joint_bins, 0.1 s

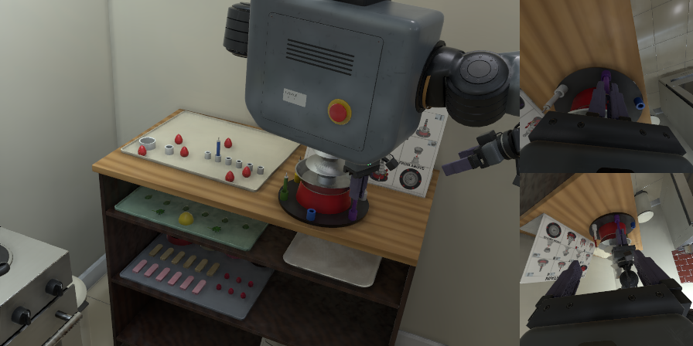R joints -53 116 18 126 -9 21 60, 377 -182 269, 7 76 -64, -100 9 0, 94. L joints 80 16 -115 108 -66 -18 -107, 339 50 98, 1 0 -100, -95 30 -1, 11. Torso joints 607. Base. Camera -896 -429 861, 73 48 -49, 58 -81 7

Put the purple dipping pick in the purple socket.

128 128 128 128 128 128 128 255 128 128 128 128 128 128 128 0 128 128 128 128
